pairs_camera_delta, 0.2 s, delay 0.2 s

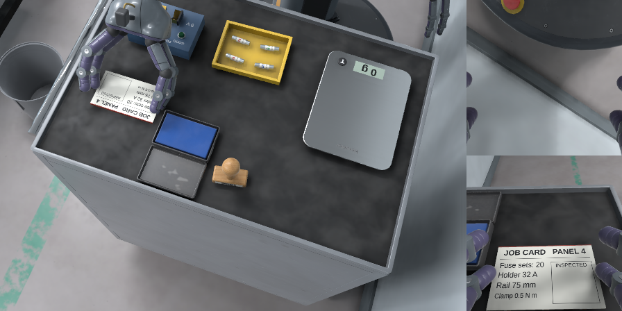R -202 -118 920, -26 92 30, -95 -30 8, 117, tips 22 -68 176, 22 68 176, -22 69 176, -22 -66 176. L 651 -490 1686, 0 43 90, -24 -88 42, 151, tips 22 87 176, 22 -87 176, -22 -87 176, -22 87 176. Camera 1821, 3 -35 -94

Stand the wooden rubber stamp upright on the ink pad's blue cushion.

R: position x=+19 y=-4 z=-41 rotation rx=-0.4 ry=-1.0 rz=-2.3 grip=+1 thumb thumb_x=+0 thumb_y=+0 thumb_z=+0 index index_x=+0 index_y=+0 index_z=+0 middle middle_x=+0 middle_y=-2 middle_z=+0 ring ring_x=+0 ring_y=-1 ring_z=+0 | L: position x=+0 y=+0 z=+0
